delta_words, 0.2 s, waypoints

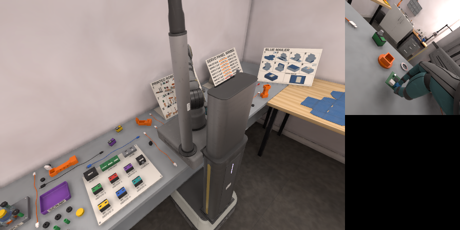R 159 734 916, 3 99 -10, 48 -10 -87, 1, tips 13 31 104, 13 49 105, 6 38 53. Base. Camera 785, -7 62 78, 99 11 0

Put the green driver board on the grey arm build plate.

R right 18 up 27 away 28 tipaway 7 tipleft 6 close 1t501511496i502490496m500500500 B500500500
